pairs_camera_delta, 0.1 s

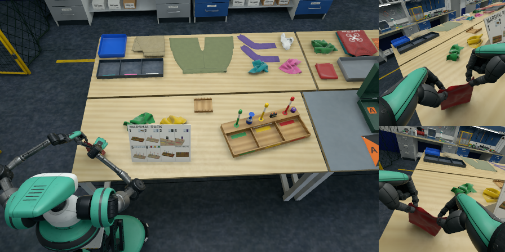R -620 136 1760, -40 37 84, 32 -80 51, 0, tips 14 39 123, 17 52 125, 7 45 63, -11 43 56, -22 42 51. L -702 113 1777, 40 60 69, -33 80 -50, 0, tips 17 -39 124, 16 -54 124, 7 -45 62, -11 -43 55, -22 -42 50. Base. Camera 1725, 0 -53 -84

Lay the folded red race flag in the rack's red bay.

R: position x=+1 y=-8 z=-16 rotation rx=+0.0 ry=-1.7 rz=-2.6 thumb thumb_x=+6 thumb_y=+34 thumb_z=-18 index index_x=+7 index_y=-32 index_z=-19 middle middle_x=+0 middle_y=+0 middle_z=+0 ring ring_x=+0 ring_y=+0 ring_z=+0 little little_x=+1 little_y=-1 little_z=+1 | L: position x=+0 y=-5 z=-19 rotation rx=-0.5 ry=-1.7 rz=-2.7 thumb thumb_x=+0 thumb_y=-15 thumb_z=-6 index index_x=+2 index_y=+13 index_z=-5 middle middle_x=+0 middle_y=+0 middle_z=+0 ring ring_x=+0 ring_y=+0 ring_z=+0 little little_x=+0 little_y=+0 little_z=+1 | base forward=+0 left=+0 turn_left=+0.0
